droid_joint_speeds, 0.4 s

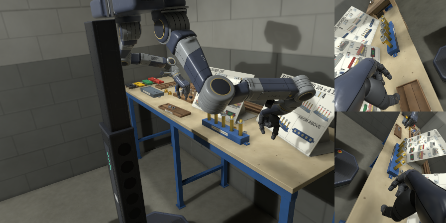R joints 84 50 -80 67 86 -90 -102, 376 -405 143, 0 -1 -100, 14 99 0, 23, tips 16 20 124, 15 73 125, 7 43 74, -10 41 66, -21 39 60. L joints 78 56 -103 78 97 -62 -82, 412 287 121, 0 0 -100, -25 97 0, 24, tips 16 -20 124, 15 -73 126, 7 -43 74, -10 -40 66, -21 -39 59. Torso joints 809. Base. Camera -357 -979 595, 43 83 -35, 87 -48 -8

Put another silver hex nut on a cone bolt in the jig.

[0.00, 0.00, 0.00, 0.00, 0.00, 0.00, 0.00, 0.76, 0.000, 0.000, 0.000, 0.000, 0.000, 0.000, 0.000, 0.000, 0.000, 0.000, 0.000, 0.000, 0.000, 0.000, 0.000, 0.31, -0.12, -0.06, -0.17, -0.04, 0.25, 0.08, 0.76, 0.000, 0.000, 0.000, 0.000, 0.000, 0.000, 0.000, 0.000, 0.000, 0.000, 0.000, 0.000, 0.000, 0.000, 0.000, -0.001, 0.000, 0.000, 0.000]
